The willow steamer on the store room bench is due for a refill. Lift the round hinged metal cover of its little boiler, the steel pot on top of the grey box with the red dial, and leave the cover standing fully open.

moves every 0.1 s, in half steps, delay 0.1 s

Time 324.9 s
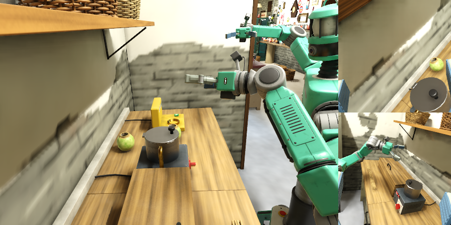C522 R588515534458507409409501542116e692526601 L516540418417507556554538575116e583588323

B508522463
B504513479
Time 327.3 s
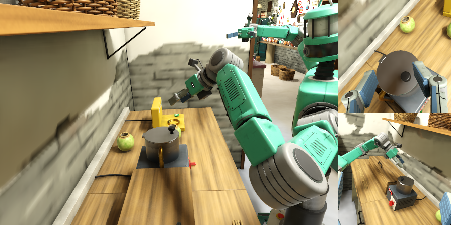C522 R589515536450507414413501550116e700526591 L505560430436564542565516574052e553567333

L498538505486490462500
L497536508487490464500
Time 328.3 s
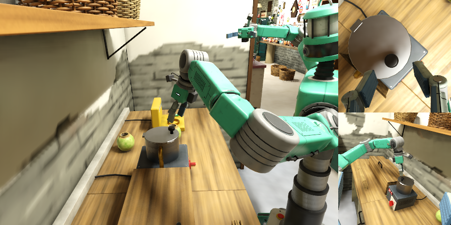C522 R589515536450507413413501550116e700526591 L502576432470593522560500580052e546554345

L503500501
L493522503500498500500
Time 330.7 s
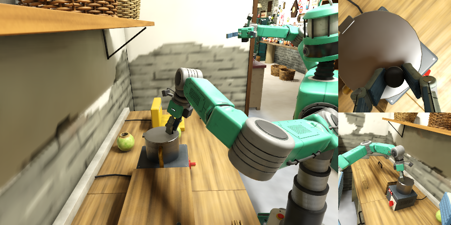C522 R589515536450507414413501550116e700526591 L498590434470593522559500581023e545558345

hold
hold
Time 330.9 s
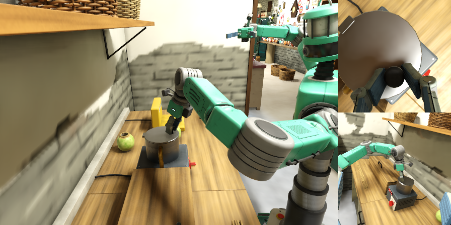C522 R589515536450507414413501550116e700526591 L498589434470593522559500581023e545558345

L503482501505500496500
L499468503511500490500
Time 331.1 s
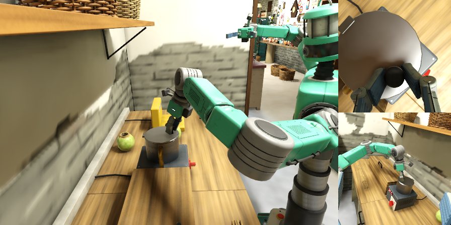C522 R589515536450507413413501550116e700526591 L498589434470593522559499581023e545558345

L490452503519496484500
L481440502524494480500
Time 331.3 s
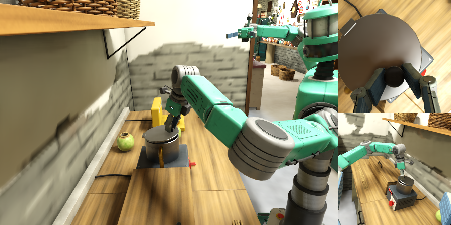C522 R589515536450507414413501550116e700526591 L497587434473593525558495581023e545557345

L470436503525490474500
L465442501525488474500
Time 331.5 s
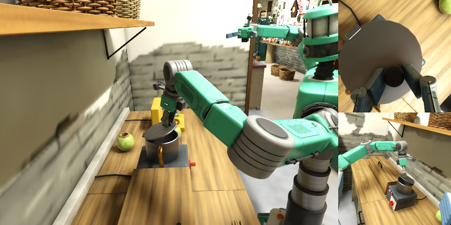C522 R589515536450507414413501550116e700526591 L494580434482592535555480581023e545557345

L459446502524484475500
L454452502522482476500
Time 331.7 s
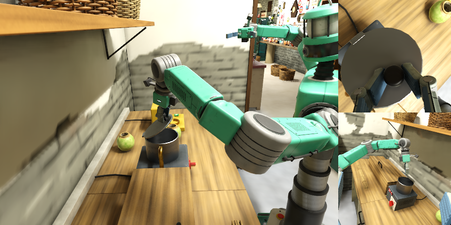C522 R589515536450507414413501550116e700526591 L491576434488591541550470581023e544555347

L448458503519478475500
L445464502516476477500
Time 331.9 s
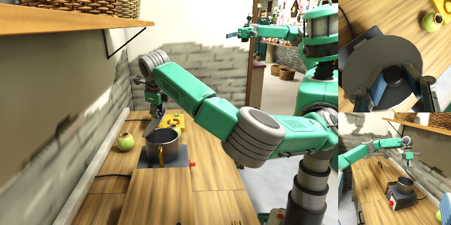C522 R589515536450507414413501550116e700526591 L484571434495587549539457581023e543554350

L440472500513474476500
L440478500510472475500
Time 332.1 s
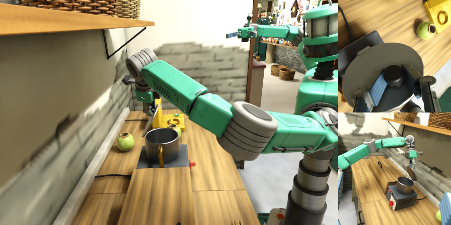C522 R589515536450507414413501550116e700526591 L478568434499585553528449582023e541552354

L437486499508472474500
L440494500505472478500
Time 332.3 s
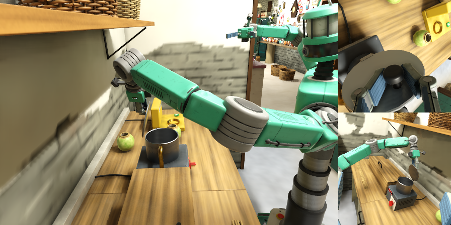C522 R589515536450507414413501550116e700526591 L471567435502583556514444582023e538550359

L453496498500476482500
L465496497498482487500
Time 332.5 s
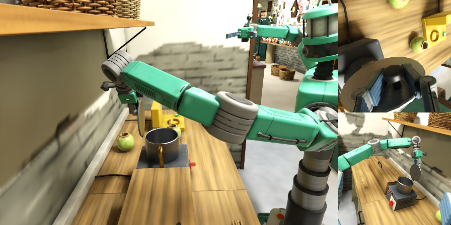C522 R589515536450507414413501550116e700526591 L464568435504582557501443582023e536549366

L476496496500488491500
L484494494501492493500
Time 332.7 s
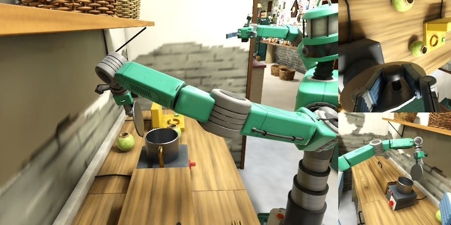C522 R589515536450507414413501550116e700526591 L461568435505582557495443582023e534548371

L491492495
L491492495500496500500
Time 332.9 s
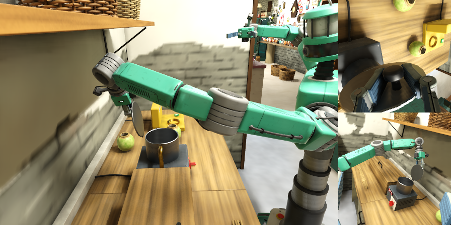C522 R590515536450507413413501550116e700526591 L460569435507582557491443582023e533549374

L493492495499498503500
hold
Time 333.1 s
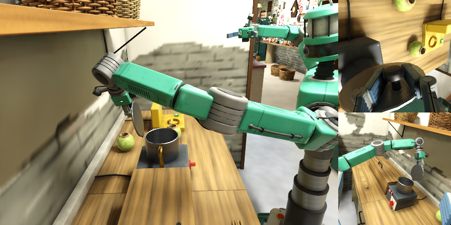C522 R590515536450507413413501550116e700526591 L460569435507582557490444582023e532549375

hold
L493494495501498502523
L492492493
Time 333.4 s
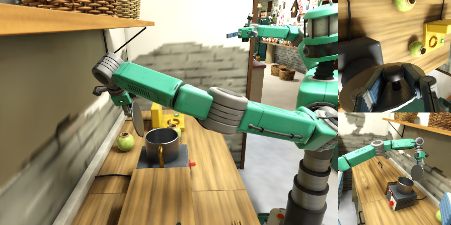C522 R590515536450507413413501550116e700526591 L460569435507582557490444582023e532549375

L492490493
L490486489
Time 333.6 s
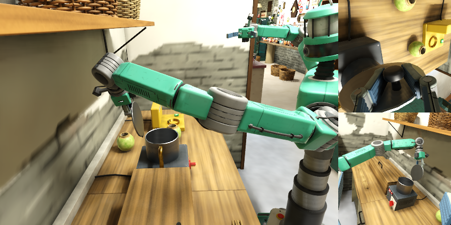C522 R590515536450507413413501550116e700526591 L460569435508582557490444582023e532549375

L496484487504500503500
L500478482507500501500
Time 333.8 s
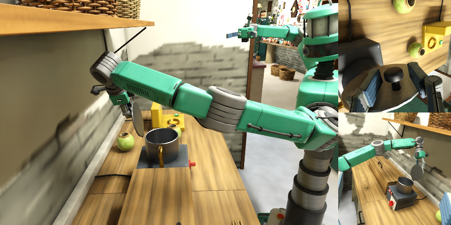C522 R589515536450507413413501550116e700526591 L458567434506582558490443582046e532548376

L501466471514500502500
L502460459521500501518
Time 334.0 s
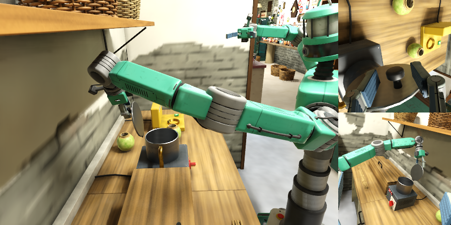C522 R589515536450507413413501550116e700526591 L458565432506580560490441580046e532548376

L508464438521500501500
L515470424518502505540
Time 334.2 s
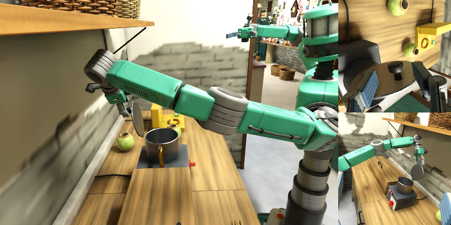C522 R589515536450507413413501550116e700526591 L457562428506576565490436576059e533548373

L531486421510502517540
L550500429502500528539
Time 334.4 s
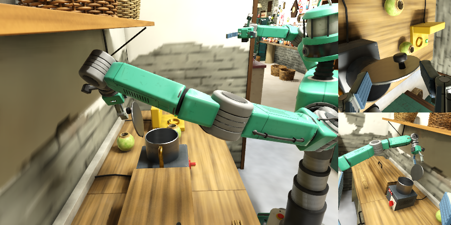C522 R589515536450507413413501550116e700526591 L458559420505571570491431571077e534550368

L573508445491498533500
L588512462484498532500
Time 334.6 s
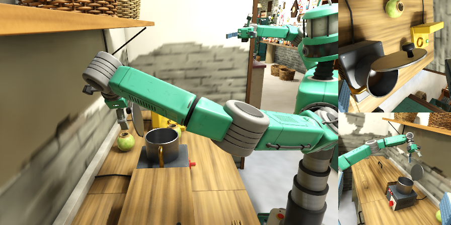C522 R589515536450507413413501550116e700526591 L463559413498571571498429571116e540553354

L600514481481496529500
L605514492479494526500
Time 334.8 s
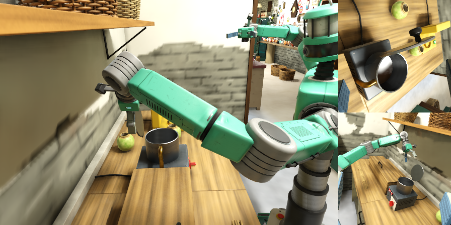C522 R589515535450507413413501550116e700526591 L471561408489573567505433574116e547560342

L604508499476492525500
L596504501477492522500
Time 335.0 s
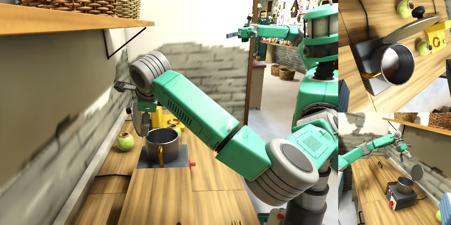C522 R589515536450507413413501550116e700526591 L482563407479576561510439579116e552567334

L576500501479494517500
L555498500483494510500
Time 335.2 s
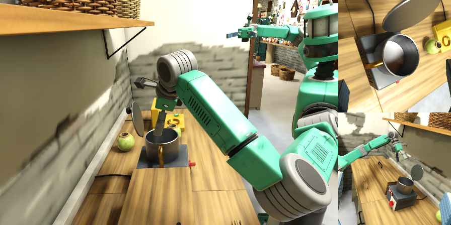C522 R589515536450507413413501550116e700526591 L491563407470579554512447584116e555572331

L531498501
hold
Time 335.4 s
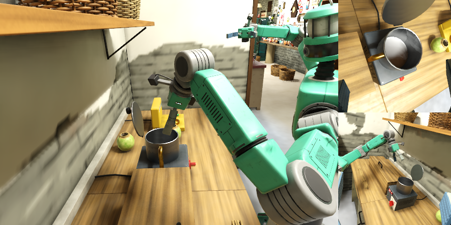C522 R589515536450507413413501550116e700526591 L497564407465580549512453587116e556574329

hold
L503496501
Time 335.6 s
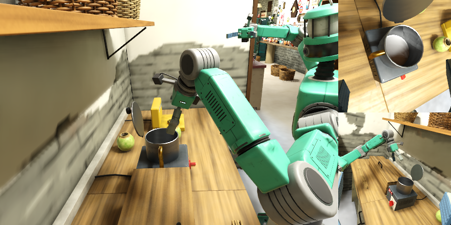C522 R589515536450507413413501550116e700526591 L499564407465581547512454588116e556574329

hold
hold
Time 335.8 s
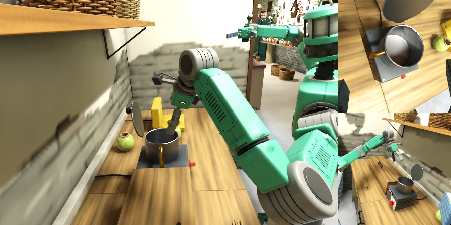C522 R589515536450507413413501550116e700526591 L499564407465581547512454588116e556574329

hold
hold
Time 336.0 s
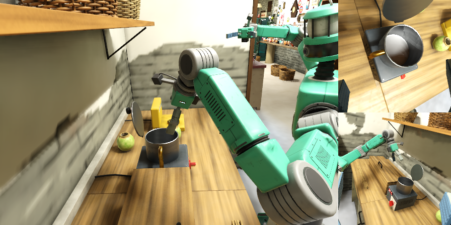C522 R589515536450507413413501550116e700526591 L499564407465581547512454588116e556574329

hold
hold
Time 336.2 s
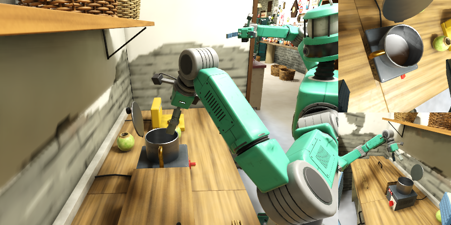C522 R589515536450507413413501550116e700526591 L499564407465581547512454588116e556574329

hold
hold
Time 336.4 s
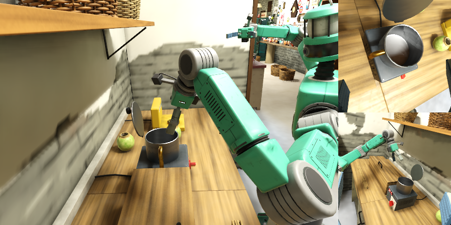C522 R589515536450507413413501550116e700526591 L499564407465581547512454588116e556574329

done
